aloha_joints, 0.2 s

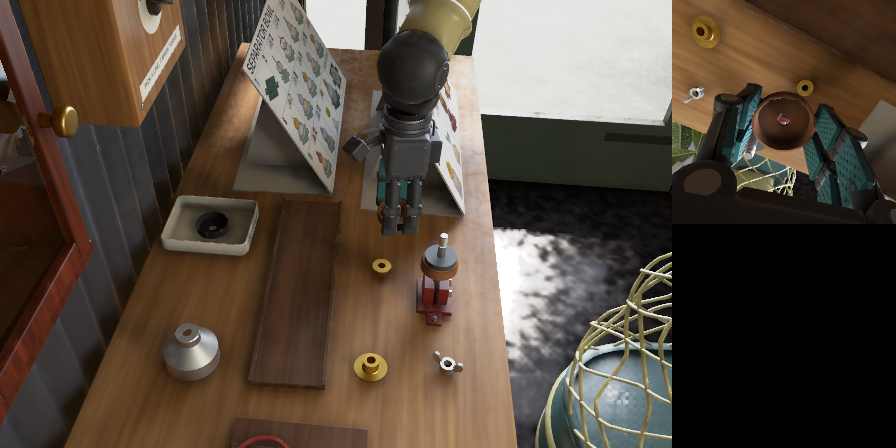R joints 134 4 44 96 -41 -57 53, 712 81 953, 1 1 -100, 8 -100 -1, 54. Torso joints 530. Base. Camera 801 801 1585, 0 -74 -68, -100 -1 1
[2.337, 0.072, 0.775, 1.674, -0.719, -0.993, 0.925, 0.48, 0.530, 0.000, 0.000, 0.000]

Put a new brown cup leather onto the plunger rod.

[2.407, 0.056, 0.780, 1.771, -0.675, -0.953, 1.061, 0.43, 0.530, 0.000, 0.000, 0.000]
